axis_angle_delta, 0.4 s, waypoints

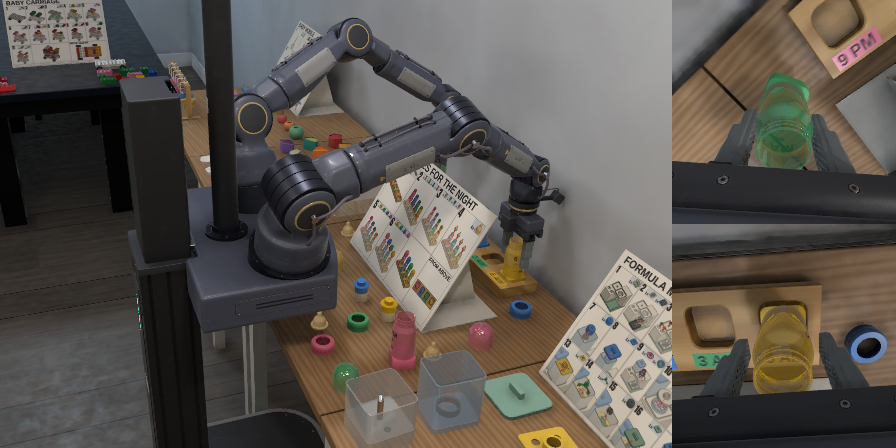R 640 -85 87, 0 0 -100, 2 -100 0, 62. L 621 274 133, -1 0 -100, -70 -71 0, 47. Base. Camera -307 -1322 954, 32 82 -47, 93 -35 3

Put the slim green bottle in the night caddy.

right position: -0.1 0.2 4.8; rotation: -0.96 0.08 0.28 0.3
left position: 0.0 -0.2 1.1; rotation: 0.59 -0.44 -0.67 0.4; gripper: 3.9
base: 0.1 0.0 0.0
